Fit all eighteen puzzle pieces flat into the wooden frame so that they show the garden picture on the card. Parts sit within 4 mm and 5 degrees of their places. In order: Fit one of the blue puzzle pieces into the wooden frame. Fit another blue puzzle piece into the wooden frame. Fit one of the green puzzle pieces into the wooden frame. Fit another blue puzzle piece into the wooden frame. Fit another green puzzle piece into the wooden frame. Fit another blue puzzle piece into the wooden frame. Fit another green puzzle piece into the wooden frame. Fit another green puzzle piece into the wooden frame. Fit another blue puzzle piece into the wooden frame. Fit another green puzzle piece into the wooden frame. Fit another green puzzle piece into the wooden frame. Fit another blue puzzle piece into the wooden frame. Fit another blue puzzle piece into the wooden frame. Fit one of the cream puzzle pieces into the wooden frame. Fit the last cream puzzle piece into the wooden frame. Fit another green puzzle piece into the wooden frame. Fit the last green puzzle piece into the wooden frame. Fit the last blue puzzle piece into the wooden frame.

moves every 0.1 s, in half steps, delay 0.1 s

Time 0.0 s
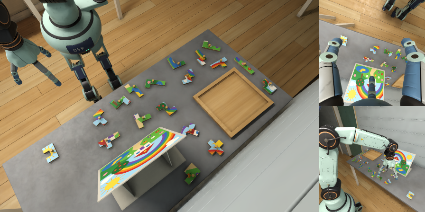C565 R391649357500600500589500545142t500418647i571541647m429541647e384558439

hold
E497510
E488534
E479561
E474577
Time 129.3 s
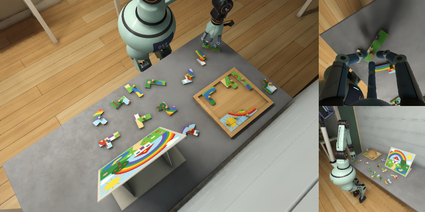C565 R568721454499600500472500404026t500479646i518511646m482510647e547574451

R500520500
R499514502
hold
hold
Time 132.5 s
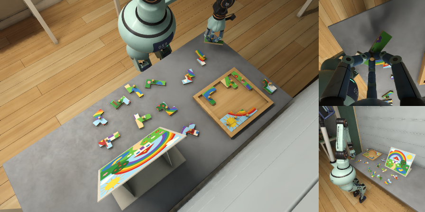C565 R569710452500600500490500400007t500488647i511507646m491505646e537567452

R508498483500462500500
R510498478500462500500
R514498473500462500500
R517500470500462500500
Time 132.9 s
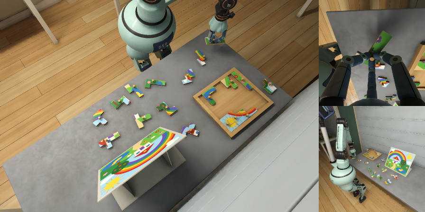C565 R571710448500600500518500402007t500488647i511507646m491505646e537567450

R517500465500462500500
R520498462498462499500
R522498459498462499500
R522498456499462502500
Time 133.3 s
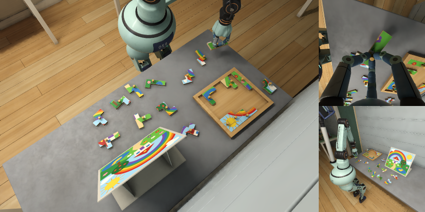C565 R575709440500600500546500411007t500488647i511507646m491505646e538569447

R522500453499462502500
R522502453500464500500
R522502453498464499500
R523500452498462499500
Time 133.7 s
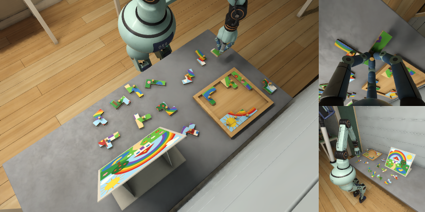C565 R580710430500600500569500427007t500488647i511507646m491505646e540572443

R526498452500462500500
R524500450500462500500
R526500452498462499500
R526498452498462499500
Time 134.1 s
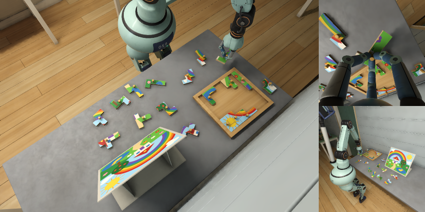C565 R585709419500600500587500450007t500488647i511507646m491505646e541575438

R524498450500464500500m507497497
R523498452500464500500
R522500453499462502500
R522500456497462500500
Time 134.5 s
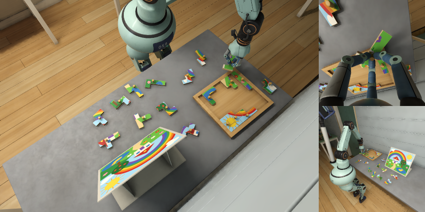C565 R591709409500600500597500477007t500488647i511507646m491505647e544579434

R520500459498464499500
R518500461500462500500
R517500465500462500500
R515500468498462499500
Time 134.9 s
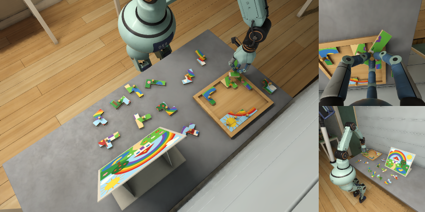C565 R595709400500600500600500506007t500488647i511506646m491505647e546582430

R512498472498462499500
R510498475500464500500
R509500479500464500500
R508502483500462500500
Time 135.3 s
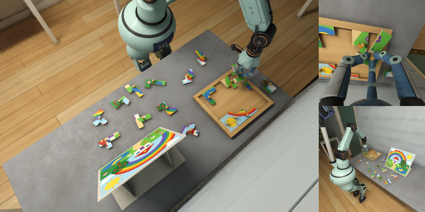C565 R598709394500600500594500534007t500488647i511506646m491505647e546585428

R506506489500464500500
R505512491500468500500
R503518493498476499500
R501524496498484499500
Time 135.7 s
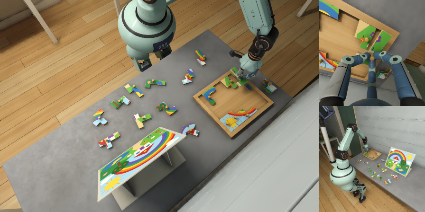C565 R599711391500600500582500557007t500488647i511506646m491505647e548587426

R498528499
R500528500500498500500
R500524500
R500520500
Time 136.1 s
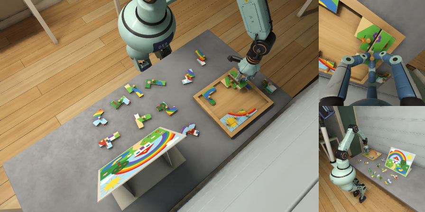C565 R599717391500600500579500561007t500488647i511506646m491505647e550591425

R500510500
hold
R500500500
hold
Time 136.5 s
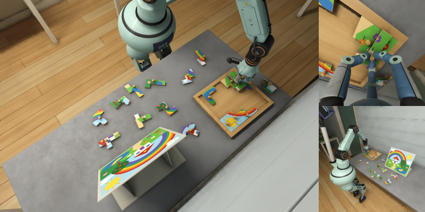C565 R599719391501600499579500561007t500488647i511506646m491505647e550592424

hold
R501502498500500503500
R504506498
R504508498
R501510498
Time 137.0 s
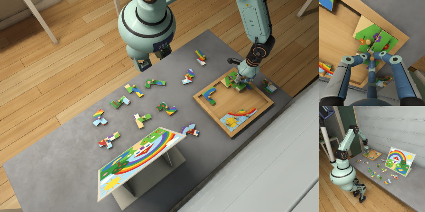C565 R600720391499600500579501561007t500488647i511506646m491505647e551593424

R500512500
R500512500
hold
R500502500
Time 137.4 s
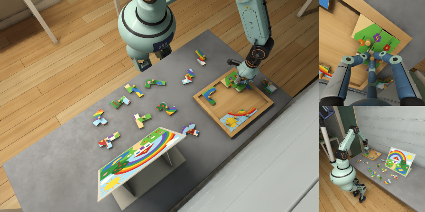C565 R600722391499600500579501561007t500488647i511506646m491505647e552594423

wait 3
R497502500500502500500
hold
R499502502
hold
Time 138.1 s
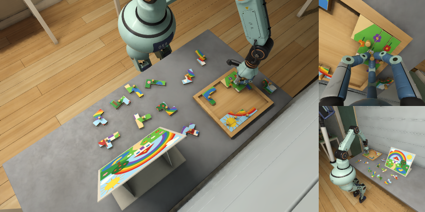C565 R599722391499600500580501560007t500488647i511506646m491505647e552594423

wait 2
Rt500503498i497499498m503498498
Rt500499500i499500500m501500500
Rt500498500i502501500m498501500
Rt500496500i504502500m496502500
Rt500492500i508504500m491505500
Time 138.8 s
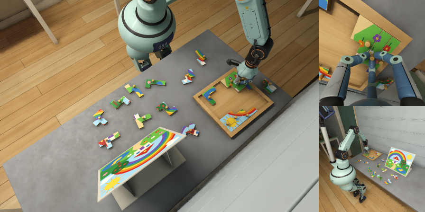C565 R599722391499600500580501560012t500486647i513508646m490506647e552594423

Ri506503500
Rt500496500i503502500
hold
Rm499500500
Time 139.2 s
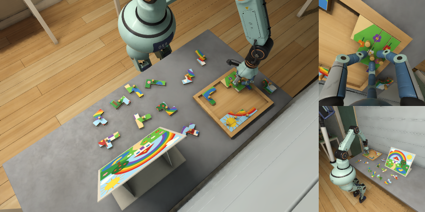C565 R599722391499600500580501560026t500479647i519511646m482511647e552594423

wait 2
R500492500
R500480500
R503462500500498500500
R511450499500496500500
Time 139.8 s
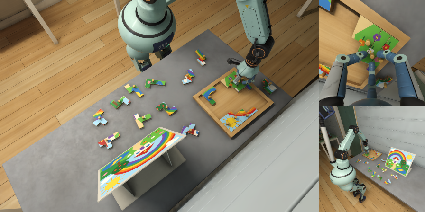C565 R600718391499600500579501561026t500479647i519511646m482511647e551592424

R538456497502492501500
R564472497502490501500
R578488498500488500500
R581498498500488500500
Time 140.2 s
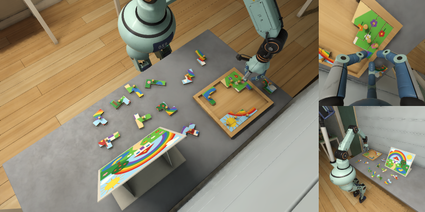C565 R611711390499600500575501566026t500479647i519511646m482511647e554594426

R582500497501488498500
R582500497500488497500
R585500499500488497500
R584504498498488499500
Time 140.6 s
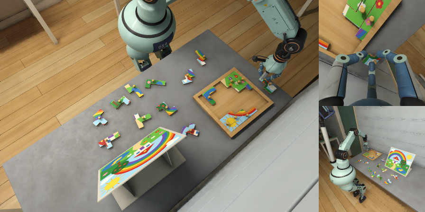C565 R630711390499600500568500573026t500479647i519511646m482511647e563607427

R564520497498488499500
R541534497501490498500
R520532498501494498500
R507522498
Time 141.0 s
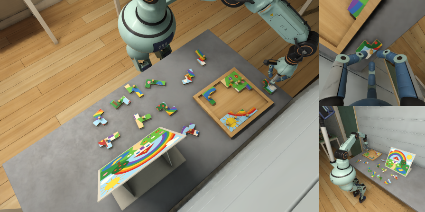C565 R640716389499600501563500578026t500479647i519511646m482511647e569621426

R501512498498498499500
R500504500
hold
hold
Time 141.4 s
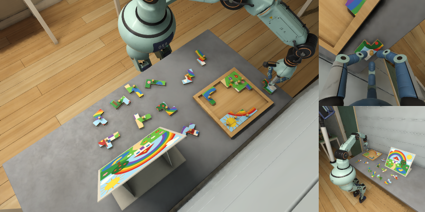C565 R640718389500600500562500578026t500479647i519511646m482511647e569622426

R501508498
R502516497
R501522498
R500524500
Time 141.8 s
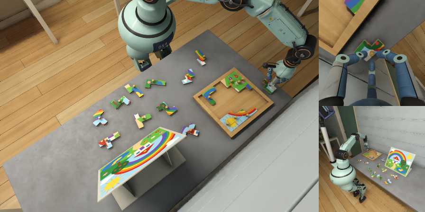C565 R640721389500600500562500578026t500479647i519511646m482511647e570624426

R500520500
R500514500
hold
hold
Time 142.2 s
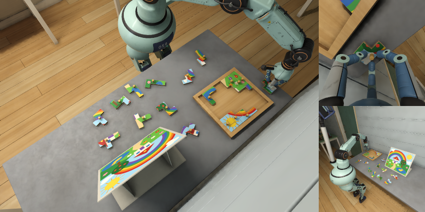C565 R640724389500600500562500578026t500479647i519511646m482511647e570626426

hold
Rt500505500i496498500m505497500
hold
Rt500505500i496498500m505497499
Rt500505500i496498500m505497499
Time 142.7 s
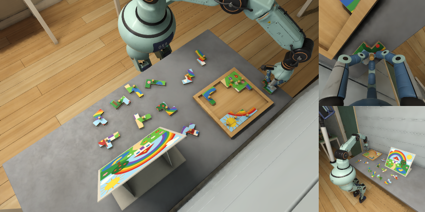C565 R640724389500600500562500578017t500484647i515509646m486508647e570626426

Rt500505500i496498500m505497500
Rt500505500i496498500
Rt500505500i496497500m504498500
Rt500502499i499499499m502499499
